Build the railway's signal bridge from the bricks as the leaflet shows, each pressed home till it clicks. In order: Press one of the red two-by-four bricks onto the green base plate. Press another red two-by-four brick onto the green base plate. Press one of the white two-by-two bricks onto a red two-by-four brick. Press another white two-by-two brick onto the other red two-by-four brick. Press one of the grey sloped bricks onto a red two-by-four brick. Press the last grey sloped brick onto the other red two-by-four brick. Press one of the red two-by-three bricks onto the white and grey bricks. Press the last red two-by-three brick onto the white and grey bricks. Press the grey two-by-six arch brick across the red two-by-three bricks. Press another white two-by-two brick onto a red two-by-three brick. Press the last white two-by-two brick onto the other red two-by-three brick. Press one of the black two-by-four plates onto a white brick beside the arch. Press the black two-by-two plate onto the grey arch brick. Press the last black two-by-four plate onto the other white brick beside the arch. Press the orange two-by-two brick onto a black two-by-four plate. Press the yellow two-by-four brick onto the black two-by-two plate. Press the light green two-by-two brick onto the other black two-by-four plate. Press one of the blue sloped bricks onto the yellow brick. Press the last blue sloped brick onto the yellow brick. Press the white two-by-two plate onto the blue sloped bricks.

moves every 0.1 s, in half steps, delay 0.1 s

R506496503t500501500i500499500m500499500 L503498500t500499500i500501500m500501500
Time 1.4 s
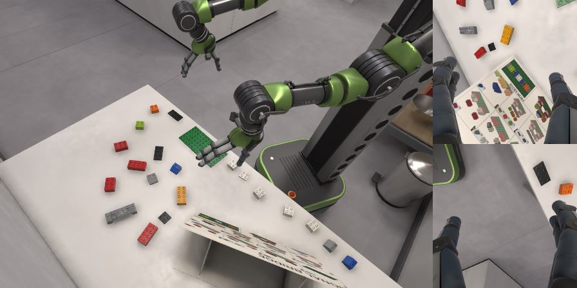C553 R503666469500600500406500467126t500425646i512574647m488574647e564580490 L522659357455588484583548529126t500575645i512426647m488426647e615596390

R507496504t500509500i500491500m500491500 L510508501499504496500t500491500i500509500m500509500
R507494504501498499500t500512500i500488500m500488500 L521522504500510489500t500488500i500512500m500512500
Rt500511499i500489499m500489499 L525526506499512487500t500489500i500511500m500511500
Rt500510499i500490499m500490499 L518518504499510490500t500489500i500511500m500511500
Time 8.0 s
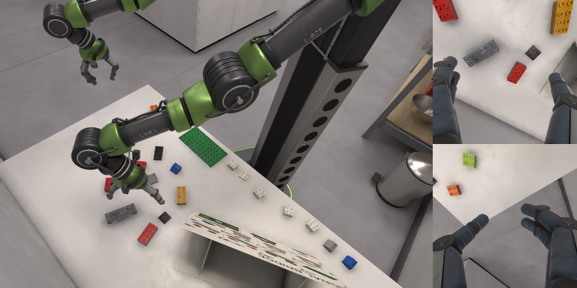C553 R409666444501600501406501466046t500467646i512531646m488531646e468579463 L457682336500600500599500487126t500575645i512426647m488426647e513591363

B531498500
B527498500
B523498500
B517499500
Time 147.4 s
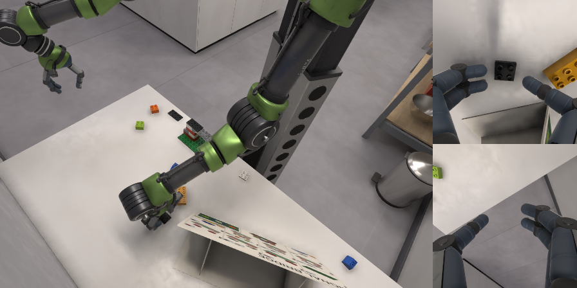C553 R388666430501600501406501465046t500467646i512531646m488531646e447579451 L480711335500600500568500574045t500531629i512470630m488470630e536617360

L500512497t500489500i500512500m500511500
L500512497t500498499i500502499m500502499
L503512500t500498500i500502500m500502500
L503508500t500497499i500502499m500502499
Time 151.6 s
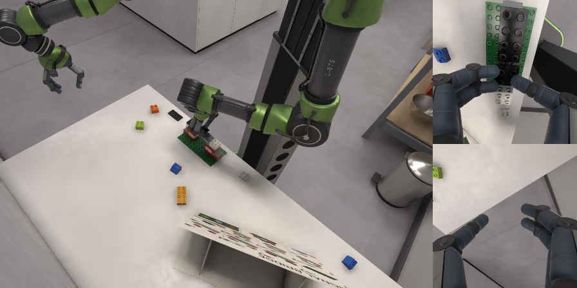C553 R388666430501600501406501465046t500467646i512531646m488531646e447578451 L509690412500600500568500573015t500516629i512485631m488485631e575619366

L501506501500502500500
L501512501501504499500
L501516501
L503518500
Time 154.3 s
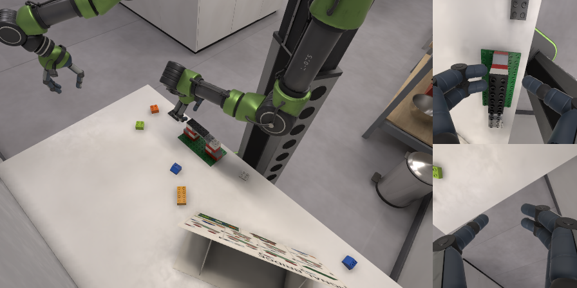C553 R388666430501600501406501465046t500467646i512531646m488531646e447578451 L491692434500600499568500574045t500531630i512470631m488470631e552621377

L436556581501498501500
L445562569
L458566554501498501500
L470564538501498501500
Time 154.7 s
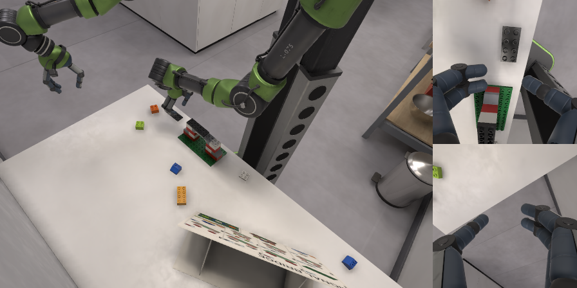C553 R388666430501600501406501465046t500467646i512531646m488531646e447579451 L480702447500600499567500574045t500531630i512470631m488470631e535617389

L483556523
L492544511
L499526504
hold
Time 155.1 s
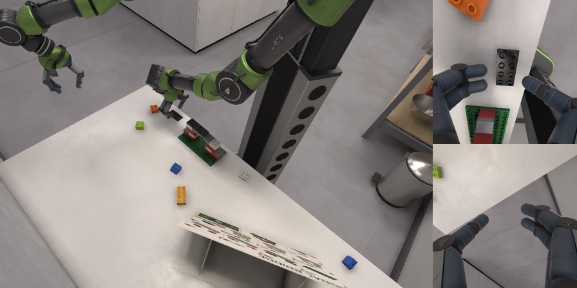C553 R388666430501600501406501465046t500467646i512531646m488531646e447579451 L478711451500600500566500575045t500531630i512470631m488470631e528613394

hold
hold
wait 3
L503498497
hold
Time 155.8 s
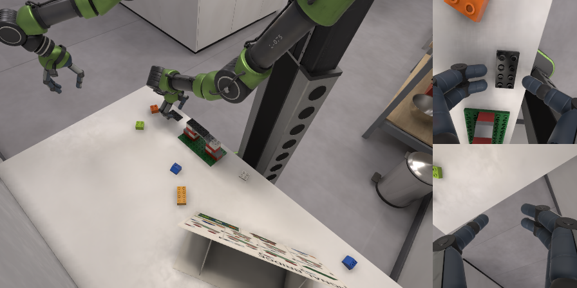C553 R388666430501600501406501465046t500467646i512531646m488531646e447579451 L478711451500600500566500575045t500531630i512470631m488470631e528613394

hold
hold
L501504499t500496500i500504500m500504500
L503510497500498500500t500488500i500512500m500512500
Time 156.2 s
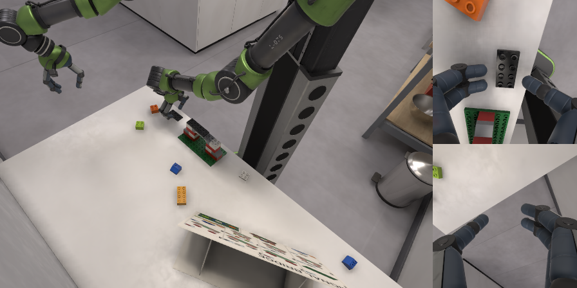C553 R388666430501600501406501465046t500467646i512531646m488531646e447579451 L478711450500600500566500575043t500530630i512470631m488470631e528613394

L503514497t500488500i500512500m500512500
L504512499t500497499i500502499m500502499
L503510500t500498500i500503500m500502500
L503508500t500497499i500502499m500502499
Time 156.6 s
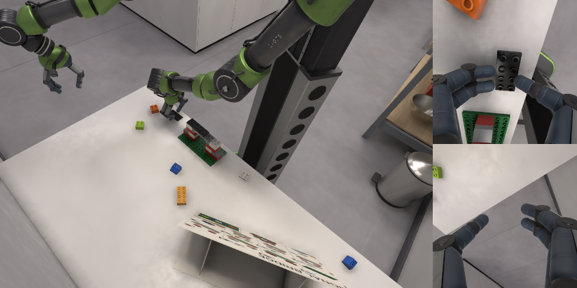C553 R388666430501600501406501465046t500467646i512531646m488531646e447579451 L478714450500600500566500576026t500522629i512479630m488479630e527613395

L503510500t500493497i500506498m500506498
L501510499t500499500i500501500m500501500
Lt500497499i500503500m500502500
Lt500502502i500499501m500499501
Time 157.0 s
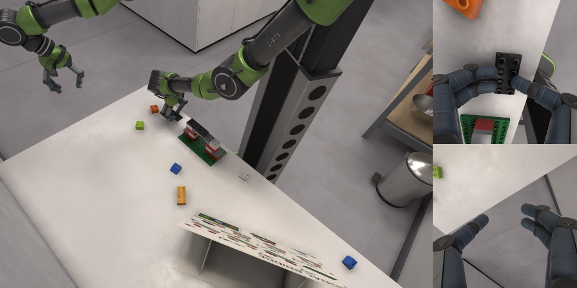C553 R388666430501600501406501465046t500467646i512531646m488531646e447578451 L478715450500600500566500575018t500517627i512482630m488482630e526612396

Lt500499501i500501500m500501500
Lt500503503i500500501m500500501
hold
Lt500499502i500504500m500503500
Lt500497502i500505500m500505500
L504504499i500501500m500505500
Lt500499500i500502499m500501499
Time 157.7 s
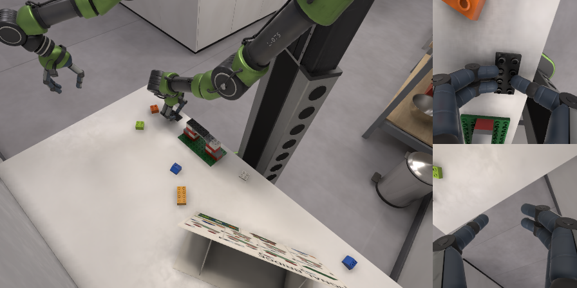C553 R388666430501600501406501465046t500467646i512531646m488531646e447578451 L478715450500600500566500575015t500516629i512484631m488484631e526612396

Lt500496497i500505497m500504497
Lt500493495i500507496m500507496
L503502497t500492495i500508496m500508496
L503488497
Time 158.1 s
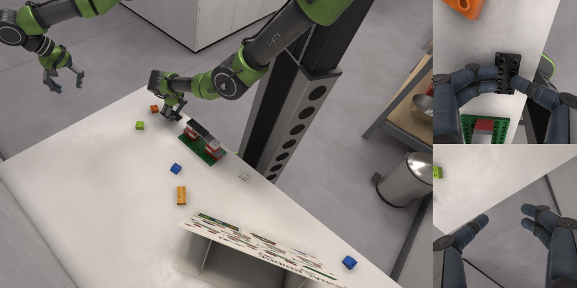C553 R388666430501600501406501465046t500467646i512531646m488531646e447578451 L478715450500600500566500575015t500516628i512484630m488484630e526612396

L504472499
L506446494
L513428487
L521418476
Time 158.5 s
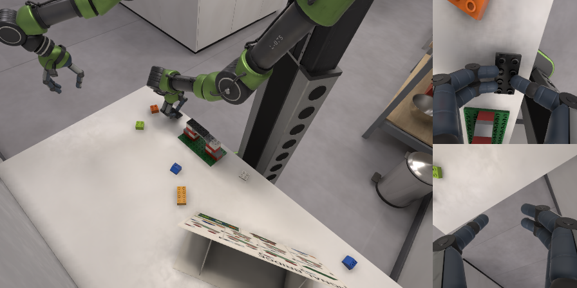C553 R388666431501600501406501465046t500467646i512531646m488531646e447579451 L478708450500600500566500575015t500516628i512484630m488484630e531615392

L531418466500502500500
L542422452
L552428442
L564434428
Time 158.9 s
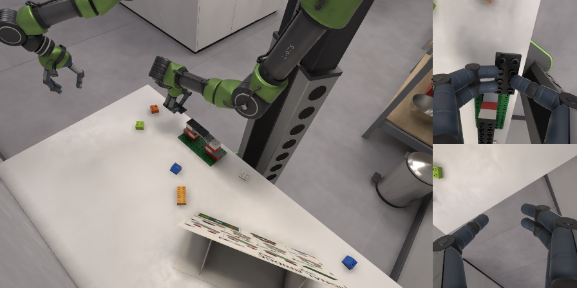C553 R388666430501600501406501465046t500467646i512531646m488531646e447578451 L484694443500600500566500575015t500516628i512484630m488484630e544619383

L572442419499502499500
L581452408
L586460402
L590474395500502500500
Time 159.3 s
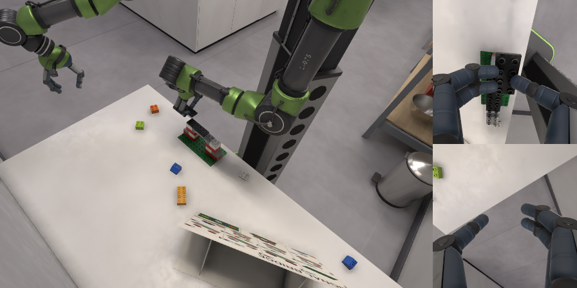C553 R388666430501600501406501465046t500467646i512531646m488531646e447578451 L497685428500600500567500574015t500516628i512484630m488484630e560621372

L593486392499504501500
L590504395
L582518407
L564534431499502499500
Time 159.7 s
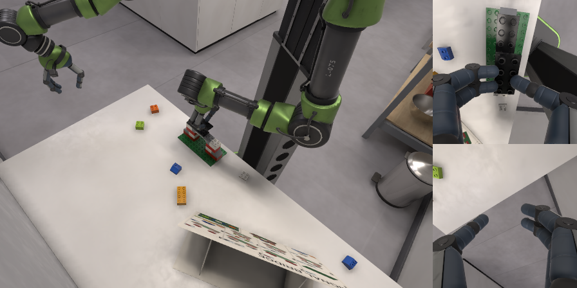C553 R388666430501600501406501465046t500467646i512531646m488531646e447578451 L512685410499600500568500573015t500516628i512484630m488484630e580618364

L542542455
L523534477
hold
hold
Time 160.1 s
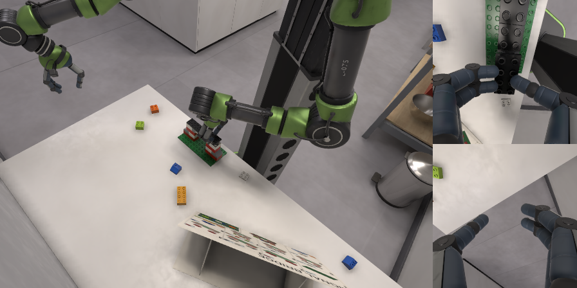C553 R388666430501600501406501465046t500467646i512531646m488531646e447578451 L517690404500600500568500573015t500516628i512484630m488484630e586617364

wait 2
L501500501
L503502503503500500500
L503506503
L501510501
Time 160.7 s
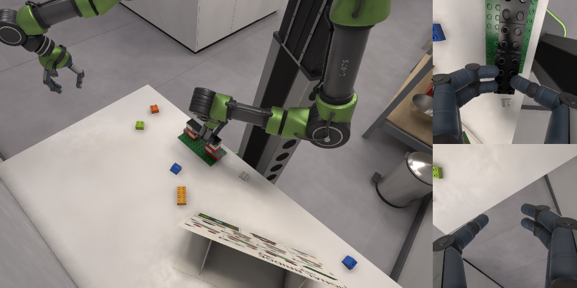C553 R388666430501600501406501465046t500467646i512531646m488531646e447578451 L517691404500600501568499573015t500516628i512484630m488484630e586617364

L503516500501500499500
L500518500
L503520500
L501520501
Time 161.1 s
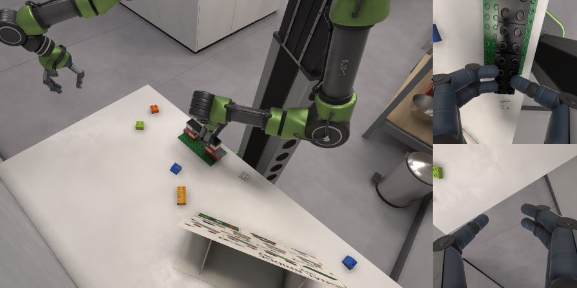C553 R388666430501600501406501465046t500467646i512531646m488531646e447578451 L518693404501600502568498573015t500516628i512484630m488484630e585617364

L501524501
L501530501
L503528500
hold
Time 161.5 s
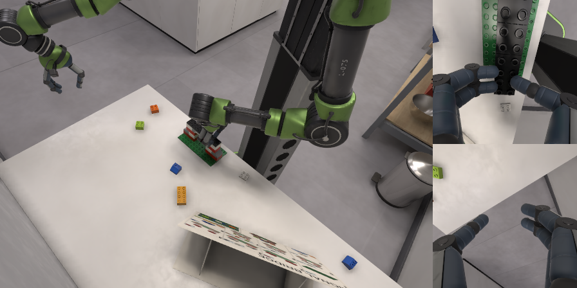C553 R388665430501600501406501465046t500467646i512531646m488531646e447578450 L518695404501600502569498573016t500516627i512484629m488484629e584617364

hold
hold
L503510500t500496499i500504499m500504499
L503500500t500500501i500501500m500501500
L503496500t500501500i500499500m500499500
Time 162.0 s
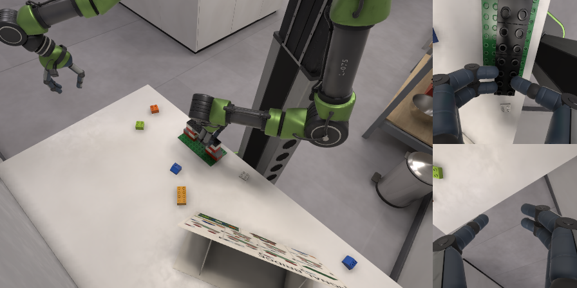C553 R388666430501600501406501465046t500467646i512531646m488531646e447578450 L518695404501600502569498573016t500516626i512484629m488484629e585617364

L501492501t500503500i500497500m500497500
L501490501t500504500i500495500m500495500
L500486503t500510501i500490501m500490501
L492472508499494501500t500511502i500489501m500489501
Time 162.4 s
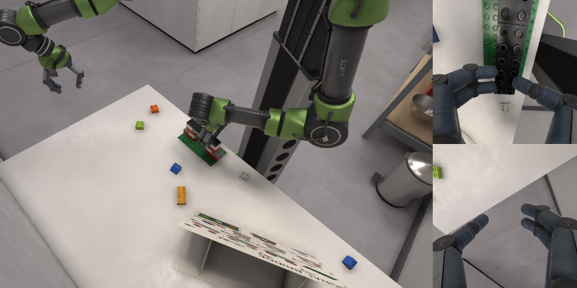C553 R388666430501600501406501465046t500467646i512531646m488531646e447578451 L517694404501600502568498573023t500520627i512480629m488480629e585617364

L476460521499484501500t500509502i500491501m500491501
L445462547500466500500t500506502i500495501m500495501
L415474574500452500500
L395490591500444500500
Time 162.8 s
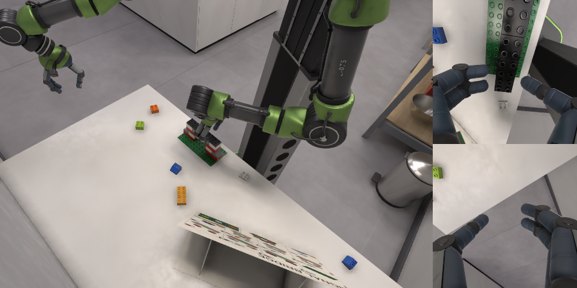C553 R388665430501600501406501465046t500467646i512531646m488531646e447578451 L512688409500600501559499581043t500530629i512471630m488471630e579619365

L387500596500442500500
L386510598500442500500i500499500
L386516598500442500500
L388522595501444501500
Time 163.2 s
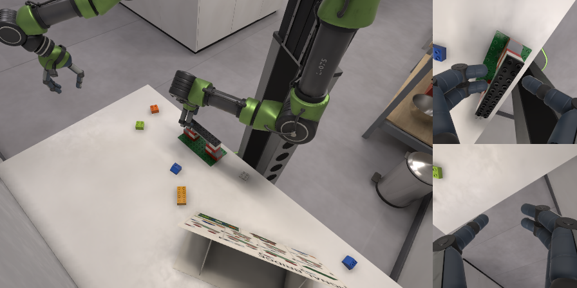C553 R388666430501600501406501465046t500467646i512531646m488531646e447578451 L492688425501600500528500596044t500531629i512470630m488470630e561621372

L390526593500446503500
L394532589500448503500
L400536586500450503500
L408542578500454503500
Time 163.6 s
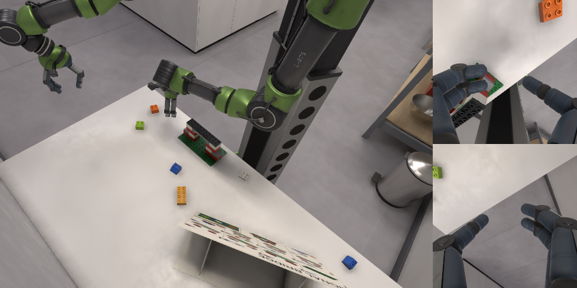C553 R388666430501600501406501465046t500467646i512531646m488531646e447578451 L473693441501600500496500600045t500531629i512469630m488470630e544619382

L417546569500458503500
L432550557501464501500
L448550544501470501500
L467548527500480503500
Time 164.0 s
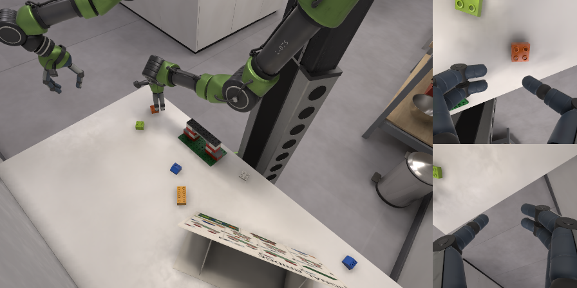C553 R388666430501600501406501465046t500467646i512531646m488531646e447579451 L459701454501600500472501596045t500531629i512469630m488470630e529614393

L484540513
L494524503
L500510500
hold
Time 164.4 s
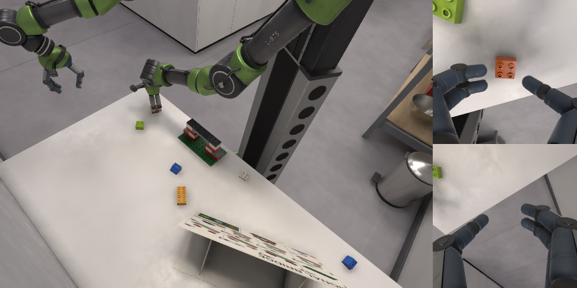C553 R388666430501600501406501465046t500467646i512531646m488531646e447579451 L455708456500600499466501594045t500531629i512469630m488470630e524611397

hold
hold
L503504497500496500500t500496500i500504500m500504500
L503508494500494500500t500488500i500512500m500512500
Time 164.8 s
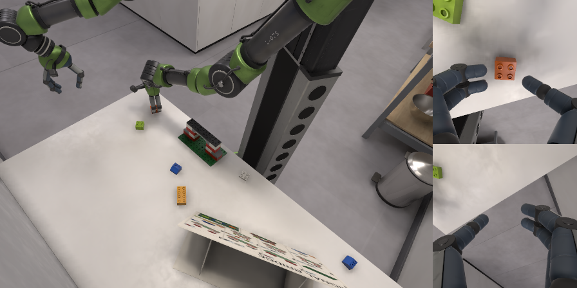C553 R388666430501600501406501465046t500467646i512531646m488531646e447579451 L455708456500600500465500594043t500531629i512470630m488471630e524611397

L503512494t500488500
L503512497t500499499i500501500m500501500
L501510499t500496498i500503499m500503499
L503508500t500499500i500501500m500501500
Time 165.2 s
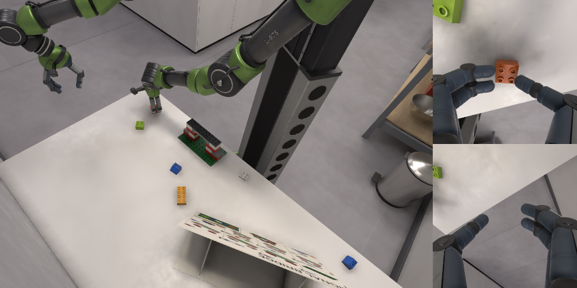C553 R388666430501600501406501465046t500467646i512531646m488531646e447579451 L455710456500600500463500593027t500522629i512478630m488479630e523610398

L503508500t500494499i500505499m500505499
L501508499t500492497i500506498m500506498
L501506499t500499501i500502501m500502501
Lt500499500i500501500m500501500
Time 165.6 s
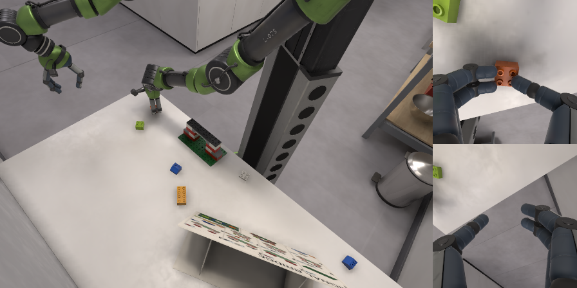C553 R388666430501600501406501465046t500467646i512531646m488531646e447579451 L455712456500600500463500593016t500516627i512483629m488483629e522609399

Lt500503503i500499502m500499502
Lt500504503i500500501
Lt500505503
Lt500499502i500504500
Lt500497502i500505500
L506504497i500501500
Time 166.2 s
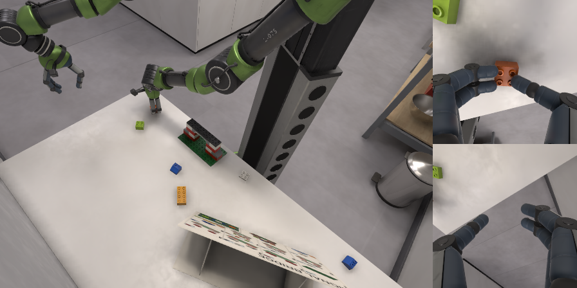C553 R388666430501600501406501465046t500467646i512531646m488531646e447578451 L455712456500600500463500593016t500515629i512483631m488482631e522609399

Lt500500499i500502499m500502499
L506504497t500498498i500505497m500504498
L506490497
L507472496t500497499
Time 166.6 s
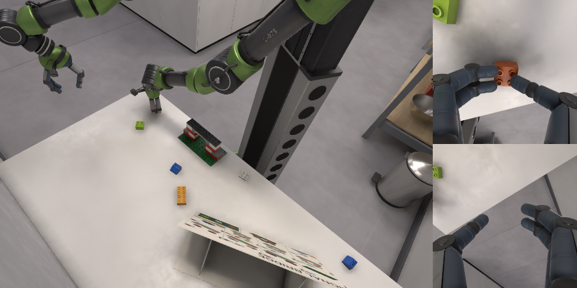C553 R388666430501600501406501465046t500467646i512531646m488531646e447578451 L455712456500600500463500593015t500516629i512484631m488484630e522610398

L510444493500506500500t500496498
L518426487500516500500
L533416476500528500500t500494497i500505498m500503499
L548416463500538500500
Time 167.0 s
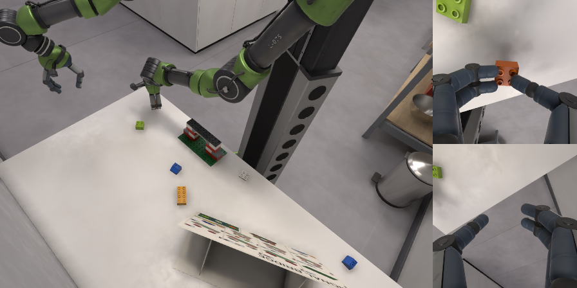C553 R388666430501600501406501465046t500467646i512531646m488531646e447579451 L457701454500600500471500596015t500516629i512484631m488484630e530614392

L564424450500550500500
L575432442500558500500t500493496i500507497m500505498
L586442433499566499500
L596450429499570499500t500492496m500506498
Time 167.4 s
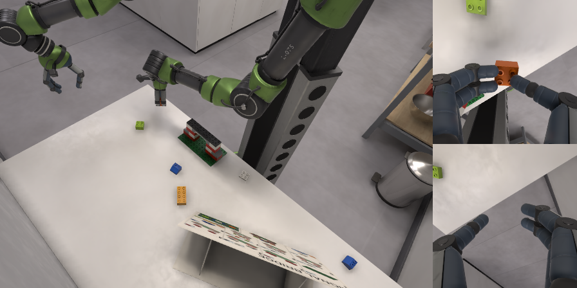C553 R388666430501600501406501465046t500467646i512531646m488531646e447578451 L469688445499600500502500600015t500515629i512484631m488484630e542619383

L603462422500574497500
L606474419500576497500t500491494i500508496m500506497
L603488422500576497500
L596500429499572499500
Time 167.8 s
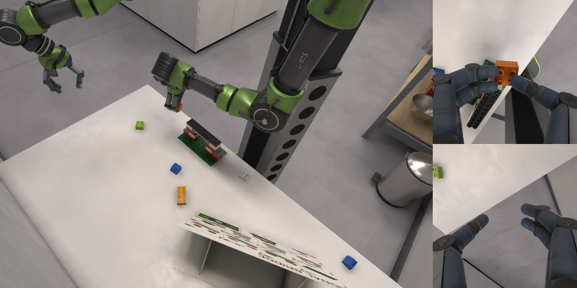C553 R388666430501600501406501465046t500467646i512531646m488531646e447578451 L486683431499600500545500589015t500515629i512484631m488484631e555621375

L575516445499558499500
L555526462499542499500
L530524479499524499500
hold
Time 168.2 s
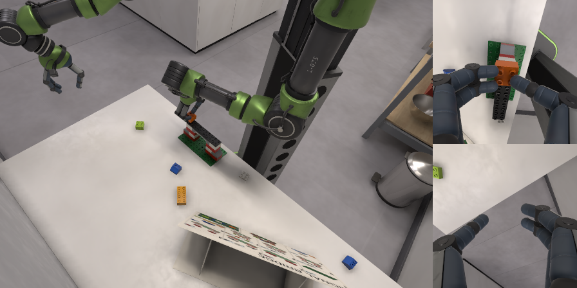C553 R388666430501600501406501465046t500467646i512531646m488531646e447578451 L497686424499600500568500573015t500515628i512484631m488484631e562621371

hold
hold
hold
L503500500499500499500
hold
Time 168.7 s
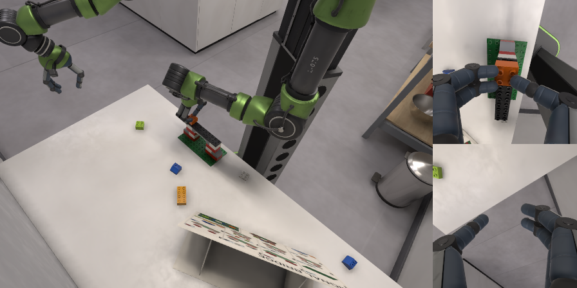C553 R388666430501600501406501465046t500467646i512531646m488531646e447578451 L497687423500600500569500572015t500515628i512484631m488484631e561621371

L504502501497500500500
L504504501
L503508500
L504512499
